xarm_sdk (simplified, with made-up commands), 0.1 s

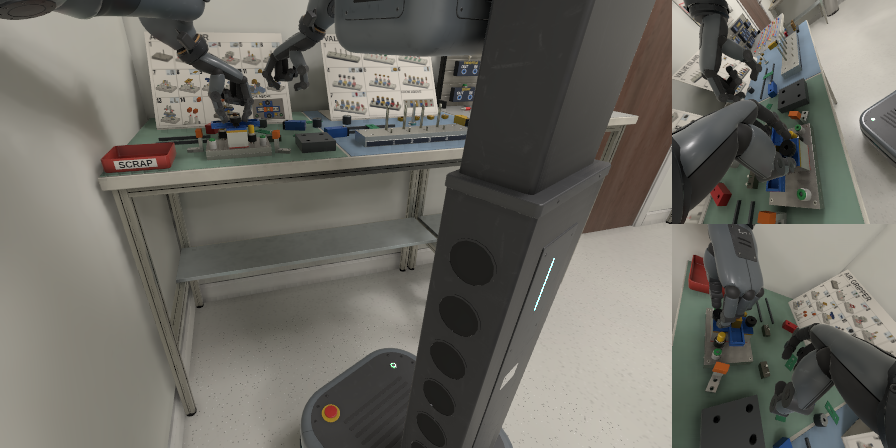R 511 -29 987, 1 1 -100, 89 46 1, 21, tips 17 21 108, 26 72 109, 6 44 75, -13 40 67. L 497 130 945, 0 0 -100, -1 100 0, 15, tips 14 -26 123, 26 -70 125, 6 -44 68, -13 -40 60. Base. Camera -277 454 1104, 68 -56 -48, -63 -78 1
right.set_servo_cartesian([510.9, -28.7, 987.0, 179.5, -0.2, 117.6])
right.set_gripper_position(185)
right.move_thumb(17.3, 20.7, 107.7)
right.move_index(26.3, 72.0, 108.7)
right.move_middle(5.6, 44.0, 74.9)
right.move_ring(-13.1, 40.3, 66.6)
left.set_servo_cartesian([496.6, 129.7, 945.0, 180.0, -0.1, -179.6])
left.set_gripper_position(130)
left.move_thumb(14.4, -25.8, 123.2)
left.move_index(25.6, -70.0, 125.0)
left.move_middle(5.6, -43.9, 67.9)
left.move_ring(-13.2, -39.9, 60.1)
base.move(0.0, 0.0, 0.0)

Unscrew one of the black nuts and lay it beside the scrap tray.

right.set_servo_cartesian([510.9, -28.9, 987.0, 179.5, -0.2, 117.6])
right.set_gripper_position(181)
right.move_thumb(17.3, 21.2, 107.8)
right.move_index(26.0, 72.1, 108.7)
right.move_middle(5.6, 44.0, 75.0)
right.move_ring(-13.1, 40.3, 66.7)
left.set_servo_cartesian([496.9, 126.7, 945.9, 180.4, -0.3, -205.8])
left.set_gripper_position(140)
left.move_thumb(14.9, -24.3, 123.2)
left.move_index(25.5, -70.4, 125.0)
left.move_middle(5.6, -43.9, 69.5)
left.move_ring(-13.3, -39.9, 61.7)
base.move(0.1, 0.0, 0.0)
